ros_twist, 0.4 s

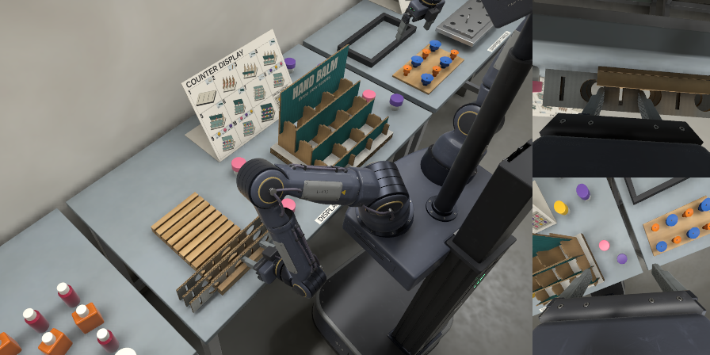R 434 -335 329, 20 -3 -98, -15 -99 0, 110. L 227 493 46, 89 15 -42, -17 99 0, 58. Base. Camera -310 854 1183, 50 -38 -78, -61 -79 0

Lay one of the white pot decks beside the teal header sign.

right_twist: {linear: {x: 0.000, y: 0.000, z: 0.000}, angular: {x: 0.00, y: 0.00, z: 0.00}}
right_gripper: {position: 0.110}
left_twist: {linear: {x: 0.001, y: -0.001, z: 0.091}, angular: {x: 0.00, y: 0.00, z: 0.00}}
left_gripper: {position: 0.048}
cmd_vel: {linear: {x: 0.000, y: 0.000}, angular: {z: 0.000}}
